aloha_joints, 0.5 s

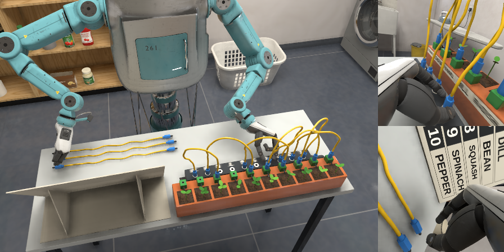R joints 51 78 -88 123 2 -72 65, 391 -450 54, 3 -57 -82, 100 1 3, 12, tips 15 27 124, 16 66 125, 6 43 74. L joints 22 37 -45 100 -28 -76 154, 545 313 52, 82 -10 -57, -14 -99 -3, 11, tips 15 -28 125, 15 -66 125, 6 -44 74. Torso joints 331. Base. Camera 1203 -108 987, -68 13 -72, 20 98 -1
[0.378, 0.637, -0.785, 1.753, -0.483, -1.330, 2.690, 0.12, 0.015, -0.028, 0.125, 0.015, -0.066, 0.125, 0.006, -0.044, 0.074, 0.896, 1.364, -1.544, 2.153, 0.035, -1.254, 1.127, 0.12, 0.015, 0.027, 0.124, 0.016, 0.066, 0.125, 0.006, 0.043, 0.074, 0.331, 0.000, 0.000, 0.000]

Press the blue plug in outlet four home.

[0.389, 0.628, -0.786, 1.733, -0.482, -1.315, 2.684, 0.09, 0.015, -0.032, 0.125, 0.015, -0.064, 0.125, 0.006, -0.044, 0.074, 0.896, 1.364, -1.544, 2.153, 0.034, -1.254, 1.128, 0.13, 0.015, 0.027, 0.124, 0.015, 0.066, 0.125, 0.006, 0.043, 0.074, 0.332, 0.000, 0.000, 0.000]
